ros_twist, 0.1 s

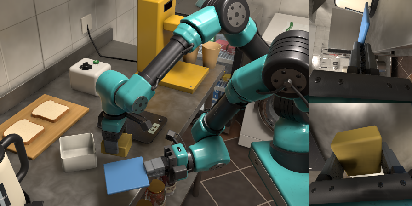R 679 -99 100, 0 1 -100, 40 92 1, 68. L 599 38 105, 99 11 -7, -7 -1 -100, 6. Camera 732 737 794, -16 -82 -55, -98 17 3

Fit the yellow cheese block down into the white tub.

right_twist: {linear: {x: 0.149, y: -0.062, z: 0.006}, angular: {x: 0.00, y: -0.01, z: 0.63}}
right_gripper: {position: 0.056}
left_twist: {linear: {x: -0.001, y: 0.000, z: 0.000}, angular: {x: 0.00, y: 0.00, z: 0.00}}
left_gripper: {position: 0.001}
